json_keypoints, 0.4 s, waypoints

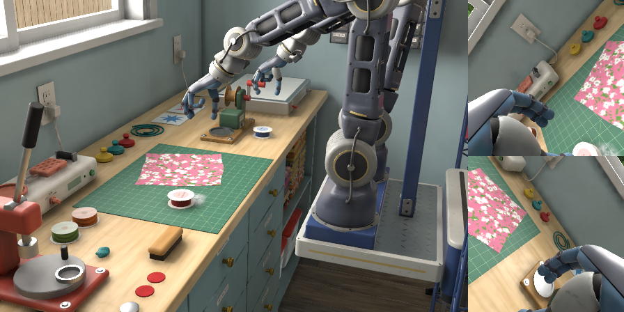R 518 -269 1088, 0 0 -100, 99 11 0, 44, tips 13 11 105, 20 68 105, 5 68 105, -9 34 56. L 588 94 1109, 0 0 -100, -99 -12 0, 44, tips 13 -11 105, 20 -68 105, 5 -68 105, -8 -34 56. Camera 73 1347 1533, 30 -88 -37, -94 -33 1
{"right": {"points": [517.9, -268.9, 1207.7, 485.5, -272.5, 1087.9, 549.5, -265.6, 1087.6], "thumb": [12.8, 11.0, 104.6], "index": [19.7, 67.6, 105.4], "middle": [5.1, 68.3, 105.4], "ring": [-8.6, 33.8, 55.9]}, "left": {"points": [588.3, 93.7, 1228.7, 556.3, 90.0, 1108.8, 619.9, 97.6, 1108.7], "thumb": [12.7, -11.2, 104.6], "index": [19.7, -67.7, 105.3], "middle": [5.2, -68.2, 105.4], "ring": [-8.3, -33.9, 56.0]}}

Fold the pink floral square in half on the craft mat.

{"right": {"points": [568.0, -240.7, 1182.9, 543.6, -244.8, 1062.9, 592.9, -236.5, 1063.0], "thumb": [12.9, 17.6, 104.1], "index": [19.7, 62.9, 105.3], "middle": [5.1, 63.6, 104.8], "ring": [-8.7, 33.8, 55.4]}, "left": {"points": [610.1, 84.0, 1195.3, 585.9, 79.3, 1075.2, 635.0, 88.7, 1075.4], "thumb": [12.9, -17.8, 104.1], "index": [19.7, -63.0, 105.3], "middle": [5.2, -63.8, 104.8], "ring": [-8.3, -33.9, 55.0]}}
